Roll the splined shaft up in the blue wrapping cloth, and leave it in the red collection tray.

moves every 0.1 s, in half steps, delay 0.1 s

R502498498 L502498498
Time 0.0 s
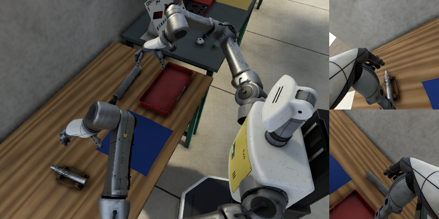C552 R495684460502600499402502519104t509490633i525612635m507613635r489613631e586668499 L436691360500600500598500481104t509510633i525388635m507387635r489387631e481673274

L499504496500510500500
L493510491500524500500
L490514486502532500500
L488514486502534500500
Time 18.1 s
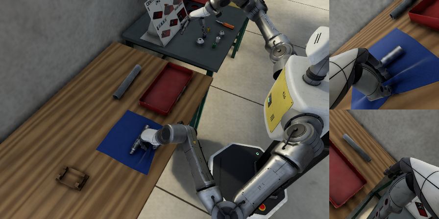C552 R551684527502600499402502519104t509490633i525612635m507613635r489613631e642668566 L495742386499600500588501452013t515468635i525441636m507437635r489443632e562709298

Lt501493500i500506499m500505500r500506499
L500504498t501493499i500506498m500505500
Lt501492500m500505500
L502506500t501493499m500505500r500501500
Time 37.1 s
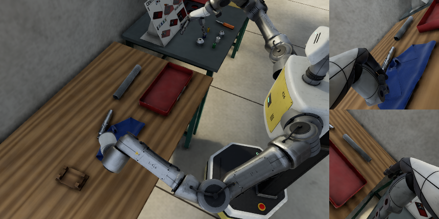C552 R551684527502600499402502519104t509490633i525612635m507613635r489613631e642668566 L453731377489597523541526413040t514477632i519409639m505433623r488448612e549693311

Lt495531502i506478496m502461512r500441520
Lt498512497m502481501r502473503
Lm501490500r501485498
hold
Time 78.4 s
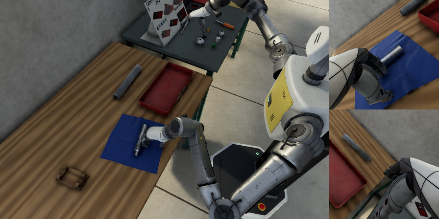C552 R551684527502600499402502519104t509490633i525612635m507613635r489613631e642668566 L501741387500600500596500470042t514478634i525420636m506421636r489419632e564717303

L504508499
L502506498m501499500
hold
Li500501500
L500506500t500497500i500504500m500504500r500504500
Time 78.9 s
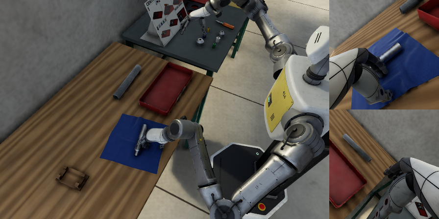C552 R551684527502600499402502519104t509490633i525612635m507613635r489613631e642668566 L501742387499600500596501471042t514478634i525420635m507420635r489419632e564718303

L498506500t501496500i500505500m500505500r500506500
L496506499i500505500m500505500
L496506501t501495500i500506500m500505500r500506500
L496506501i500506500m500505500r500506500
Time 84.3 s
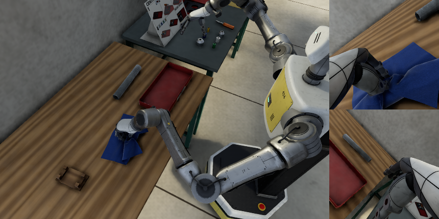C552 R551684527502600499402502519104t509490633i525612635m507613635r489613631e643667566 L468740398501600500595499470007t517461634i525439635m506435636r489436632e549711324

L512464490504500511500i500496501r500497500
L524472488507500523500t500501500m500501500
L535482485509500532500t500499500i500501500e536530451
L541486486511498534500
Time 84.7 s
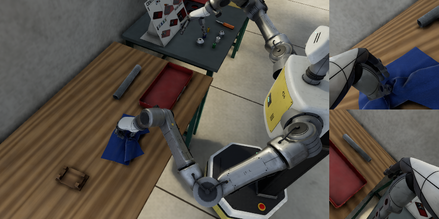C552 R551684527502600499402502519104t509490633i525612635m507613635r489613631e643667566 L471734396489599504595512471018t516467634i525433636m506433635r489433631e553713316

L536490489508500526500
L519496495504500513500
hold
hold
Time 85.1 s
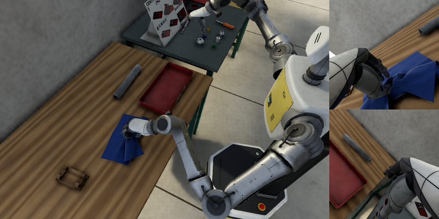C552 R551684527502600499402502519104t509490633i525612635m507613635r489613631e642668566 L476732394473596508592528472017t516466634i525433635m506433635r489433631e558718312

hold
hold
hold
Lt501493500i501488502m500494502r500499500
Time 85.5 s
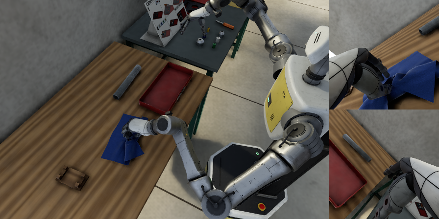C552 R551684527502600499402502519104t509490633i525612635m507613635r489613631e642667566 L476732394473596508592528472017t516466634i525433635m506433635r489433631e558718312

Lt505470494i503456498m501468506r499484503
Lt511446481i503433486m500435499r498458501
Lt512443472i502433474m499423484r495431488
Lt510457472i501455473m498438473r493429471
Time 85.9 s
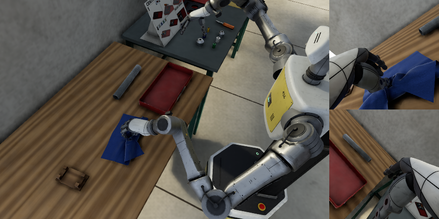C552 R551684527502600499402502519104t509490633i525612635m507613635r489613631e642667566 L476732394473596508592528472032t525418620i528368625m506371636r486391633e558718312

Lt505480483i501478482m498467478
Lt501494495i501491491m499487488r497480483
Lt501496496i500497496m500493493r499494495
L503502496i500499498
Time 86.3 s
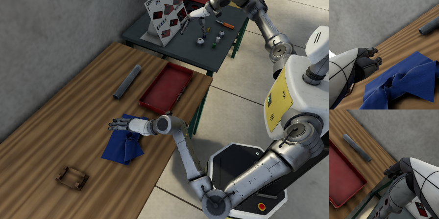C552 R551684527502600499402502519104t509490633i525612635m507613635r489613631e642667566 L476732394473596508592528472041t530398604i529346606m505338613r481344606e558718312

L514516488501500504500t501497497m500497497
L527530480502500510500
L536540475504502513500
L538544473504502513500
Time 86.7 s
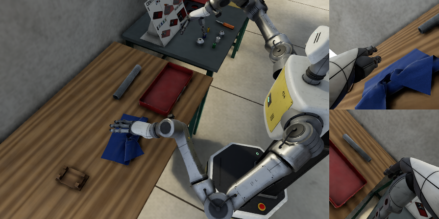C552 R551684527502600499402502519104t509490633i525612635m507613635r489613631e643667566 L479737392469594510590533472039t530395601i529345605m505335610r481343606e565724307

L532544479502500510500
L524540486503500509500
L515538492
L507532495e514514498
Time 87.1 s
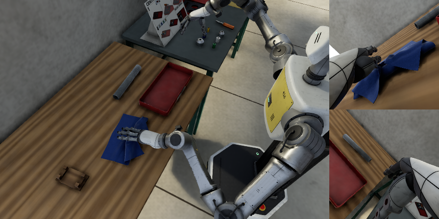C552 R551684527502600499402502519104t509490633i525612635m507613635r489613631e642668566 L485746388462592512588540473039t530395601i529345605m505335610r481343606e575732303

L503520496e504504501
Le500500502
hold
Lt499502503
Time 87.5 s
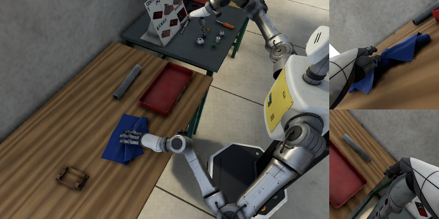C552 R551684527502600499402502519104t509490633i525612635m507613635r489613631e642667566 L486749388462592512587540473038t531394599i529345605m505335610r481343606e576733303

Lt499503503
L496504501t499503504
L488508502t499503503
L479508505
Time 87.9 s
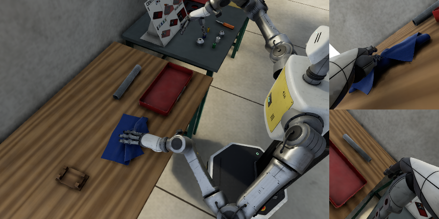C552 R551684527502600499402502519104t509490633i525612635m507613635r489613631e642667566 L485750388462592512587540473037t531393598i529345605m505335610r481343606e575733304

L472508508t499504505
L464510509
L458510512t499505506
L456508511t499505505
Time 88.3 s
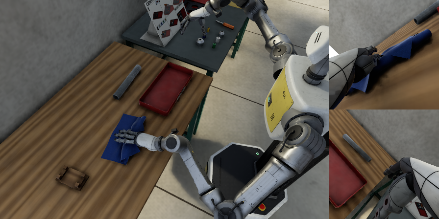C552 R551684527502600499402502519104t509490633i525612635m507613635r489613631e642667566 L478751390462592512587540473036t531392597i529345605m505335610r481343606e571733308

L456510511t499506506
L454512511t498509509
L454514511
L454516511
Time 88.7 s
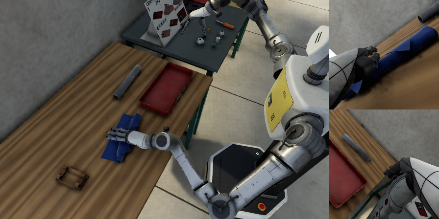C552 R551684527502600499402502519104t509490633i525612635m507613635r489613631e642667566 L468751393461591512587541473035t532391594i529345605m505335610r481343606e565731315

L454518511t497510513
L454518511t497511513
L452520509t497510512
L452520511
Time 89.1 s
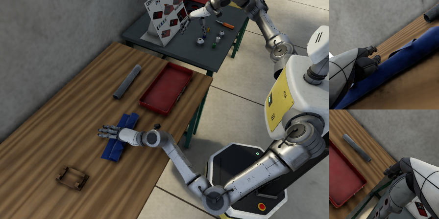C552 R552684527502600499402502519104t509490633i525612635m507613635r489613631e642668566 L458750396462592513587540473040t530396601i529345605m505335610r481343606e560728322

L454522509t498507508
L461518506t499505506
L471514502
L486508498t499504504
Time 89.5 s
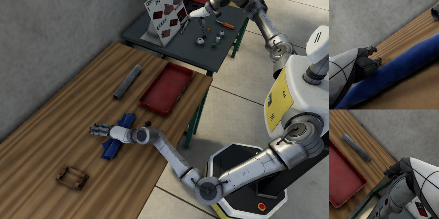C552 R551685528502600499402502519104t509490633i525612635m507613635r489613631e642668566 L449752399463592512588538472044t529400606i529345605m505335610r481343606e555726329

L496504497
Lt500499500
Lt500498498
L500496498500500500500t501497497
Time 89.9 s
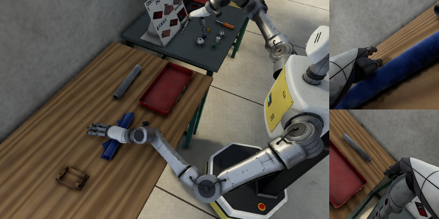C552 R551684527502600499402502519104t509490633i525612635m507613635r489613631e642667566 L447752399463592511588539473045t529401608i529345605m505335610r481343606e555726329

L500476498502500502500
L505462497503500505500t501497497
L522464491t501497497
L541472484t501497497
